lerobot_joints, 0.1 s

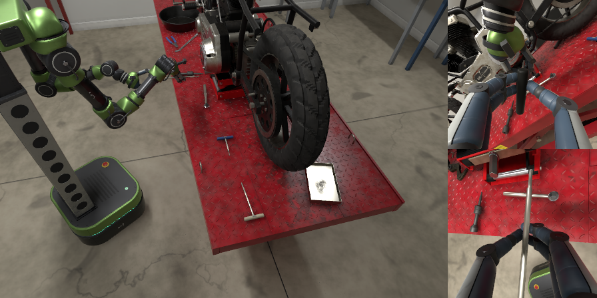R joints 4 12 109 40 -76 110, 644 -180 907, 49 2 -87, -38 -89 -24, 0, tips 0 -4 144, 12 6 146, -12 7 146. L joints -36 -7 117 24 -56 23, 513 -123 939, 87 -50 -5, -36 -55 -76, 10, tips 0 14 144, 12 -14 146, -12 -14 146. Torso joints 558. Base. Camera -165 -1317 1906, 47 46 -76, 72 -70 2
{"right_j1.pos": 3.6, "right_j2.pos": 11.7, "right_j3.pos": 109.5, "right_j4.pos": 40.2, "right_j5.pos": -76.4, "right_j6.pos": 109.8, "right_grip.pos": 0, "right_thumb_x.pos": 0.0, "right_thumb_y.pos": -3.8, "right_thumb_z.pos": 144.4, "right_index_x.pos": 11.5, "right_index_y.pos": 6.3, "right_index_z.pos": 146.0, "right_middle_x.pos": -11.5, "right_middle_y.pos": 7.1, "right_middle_z.pos": 146.2, "left_j1.pos": -36.4, "left_j2.pos": -7.1, "left_j3.pos": 116.8, "left_j4.pos": 23.6, "left_j5.pos": -55.6, "left_j6.pos": 23.5, "left_grip.pos": 8, "left_thumb_x.pos": 0.0, "left_thumb_y.pos": 13.8, "left_thumb_z.pos": 143.9, "left_index_x.pos": 11.5, "left_index_y.pos": -14.0, "left_index_z.pos": 145.6, "left_middle_x.pos": -11.5, "left_middle_y.pos": -13.6, "left_middle_z.pos": 145.9, "t1.pos": 558.0, "forward.pos": 0.0, "left.pos": 0.0, "turn_left.pos": 0.0}

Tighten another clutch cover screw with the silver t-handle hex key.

{"right_j1.pos": 5.9, "right_j2.pos": 14.5, "right_j3.pos": 114.9, "right_j4.pos": 40.4, "right_j5.pos": -83.9, "right_j6.pos": 113.3, "right_grip.pos": 0, "right_thumb_x.pos": 0.0, "right_thumb_y.pos": -2.3, "right_thumb_z.pos": 143.7, "right_index_x.pos": 11.5, "right_index_y.pos": 4.6, "right_index_z.pos": 145.3, "right_middle_x.pos": -11.5, "right_middle_y.pos": 6.7, "right_middle_z.pos": 145.9, "left_j1.pos": -40.1, "left_j2.pos": -2.1, "left_j3.pos": 123.9, "left_j4.pos": 18.8, "left_j5.pos": -67.7, "left_j6.pos": 35.7, "left_grip.pos": 0, "left_thumb_x.pos": 0.0, "left_thumb_y.pos": -4.3, "left_thumb_z.pos": 135.8, "left_index_x.pos": 11.5, "left_index_y.pos": 5.0, "left_index_z.pos": 137.6, "left_middle_x.pos": -11.5, "left_middle_y.pos": 4.4, "left_middle_z.pos": 138.1, "t1.pos": 558.0, "forward.pos": 0.0, "left.pos": 0.0, "turn_left.pos": 0.0}
